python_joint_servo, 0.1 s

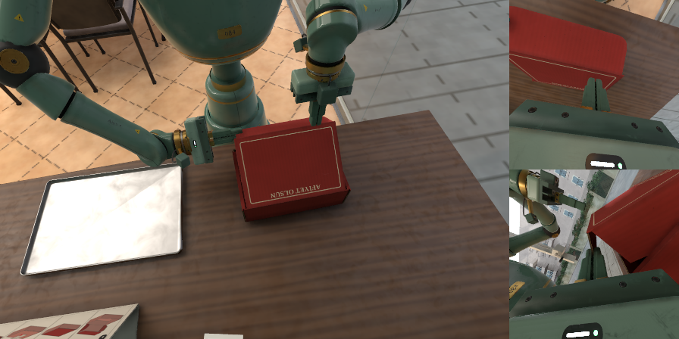R joints 52 37 -117 80 -127 -60 79, 338 -50 953, 13 99 0, 61 -8 -79, 2. L joints 42 26 -56 108 92 -130 100, 408 118 1018, 10 -2 -99, 13 99 0, 1. Torso joints 486. Base. Camera 750 -112 1482, -49 11 -86, 31 95 -5
right.servo_j([0.913, 0.638, -2.048, 1.390, -2.223, -1.055, 1.375])
right.gripper.move(0.002)
left.servo_j([0.740, 0.457, -0.969, 1.888, 1.600, -2.276, 1.748])
left.gripper.move(0.001)
torso.move(0.486)
base.move(0.000, 0.000, 0.000)

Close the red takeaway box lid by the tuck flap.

right.servo_j([0.900, 0.630, -2.029, 1.364, -2.243, -1.056, 1.274])
right.gripper.move(0.003)
left.servo_j([0.751, 0.418, -0.975, 1.854, 1.633, -2.313, 1.779])
left.gripper.move(0.005)
